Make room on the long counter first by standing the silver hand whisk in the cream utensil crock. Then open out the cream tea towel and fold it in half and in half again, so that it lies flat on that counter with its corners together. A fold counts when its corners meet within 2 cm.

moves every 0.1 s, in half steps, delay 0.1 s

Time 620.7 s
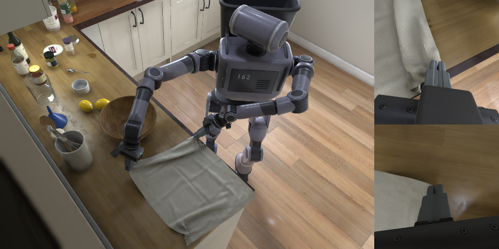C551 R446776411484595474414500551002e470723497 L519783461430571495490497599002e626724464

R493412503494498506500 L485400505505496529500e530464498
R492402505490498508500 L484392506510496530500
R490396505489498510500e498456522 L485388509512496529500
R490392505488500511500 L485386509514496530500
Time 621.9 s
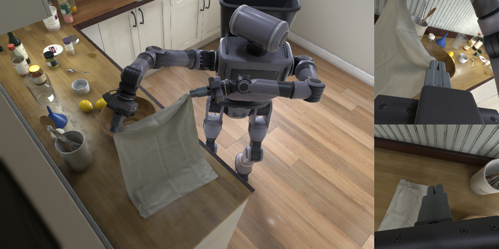C551 R440709415465579449413493549002e472699506 L510711466402521497490468594002e636707465

R493412503483500515500 L491408506508500505500
R493412503483498515500 L491408506506500506500
R493412503483498515500e515470510 L490410508506502506500
R493412503483500515500e518470509 L489410507506500506500
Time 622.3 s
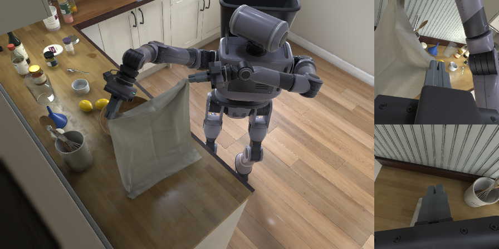C551 R439691416458568440413490549002e475693508 L508692467402518498492463593002e631703468

R493414503483500515500e519476507 L491412506507500507500
R495424504485498512500 L491422506506500506500
R495438504486500510500 L493436503505500503500
R497458501490500508500 L495456504503500502500
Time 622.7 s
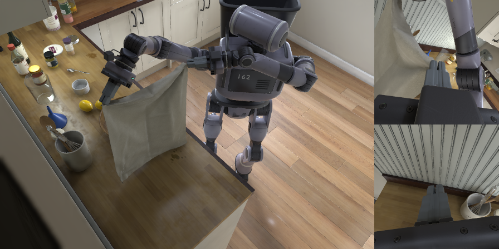C551 R438675416452557433414487550002e479689508 L506675468401515499493459591002e625699473

R497474501 L496472502
R500488500498500503500 L498486499501500503500
hold
hold
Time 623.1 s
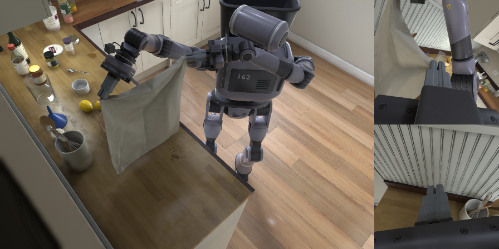C551 R438671416451554431415486550002e480688508 L506671468401514499494458591002e624698474

hold
hold
hold
hold
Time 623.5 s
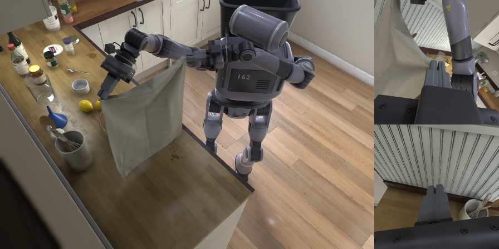C551 R438671417451554431415486550002e480688508 L506671468401514499494458591002e624698474

hold
hold
hold
hold
